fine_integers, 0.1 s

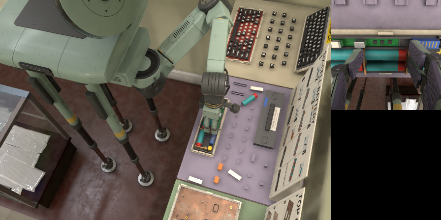R 506 -78 866, -1 0 -100, 0 -100 0, 66. Camera 655 -615 1991, -26 41 -87, 94 32 -12
50585,-7774,86640,31412,22,-79,6619

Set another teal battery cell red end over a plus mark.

50582,-7778,86667,31412,20,-82,7921
